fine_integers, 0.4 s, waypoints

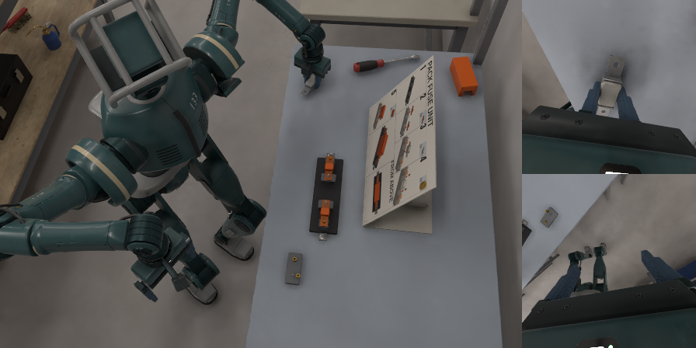R 373 -297 333, 0 0 -100, 0 -100 0, 110. L 158 517 19, 0 0 -100, 100 8 0, 29. Base. Camera 829 -428 1392, -37 35 -86, 78 62 -8
37337,-29723,33311,-31394,-17,9,11000,15845,51727,1868,-21291,-23092,-17,2949,0,0,0

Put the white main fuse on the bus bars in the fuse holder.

37337,-29722,33311,-31394,-17,9,11000,15883,51446,4468,-21088,-23276,-16,29,6,-1,0
